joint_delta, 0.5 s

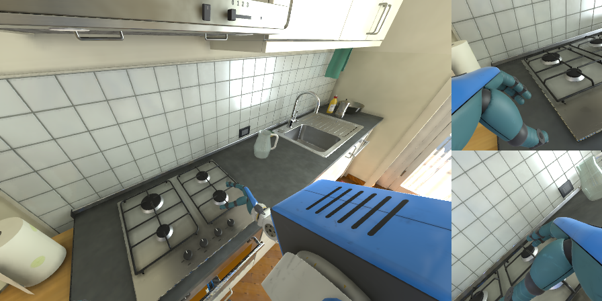R joints -35 21 5 128 38 -13 68, 434 -302 190, 75 63 -20, 64 -77 -1, 96, tips 15 -12 123, 22 106 124, 4 106 125. L joints -27 30 -1 141 42 -59 25, 367 187 153, 8 -50 -86, -100 0 -9, 60, tips 15 -9 125, 21 -84 126, 4 -84 125. Torso joints 804. Base. Head -38 36. Camera 120 -56 710, 64 -50 -59, -62 -79 0

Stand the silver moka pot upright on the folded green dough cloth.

R501495499502496496498500t500500500i500500500m500500500 L500502503497507502497501t500500500i500500500m500499500 B503376501
